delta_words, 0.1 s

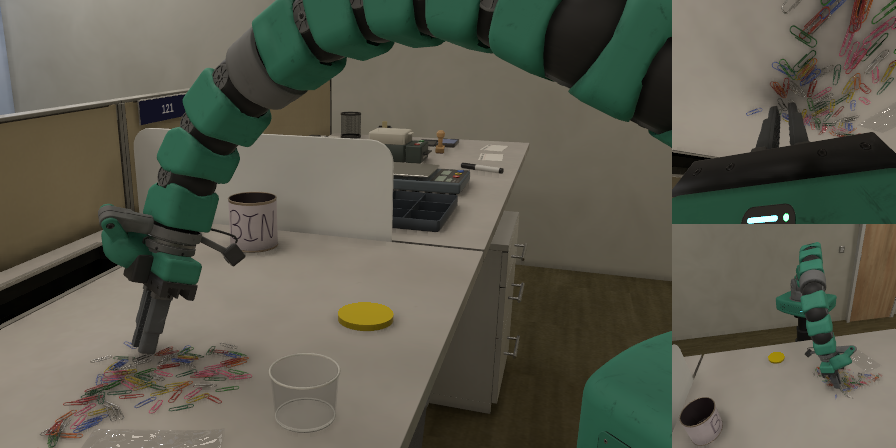R -245 378 764, -27 94 -21, 59 -1 -81, 13. Camera 401, 0 28 96, 100 0 0

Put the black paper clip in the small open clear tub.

R down 1 away 1 ccw 6
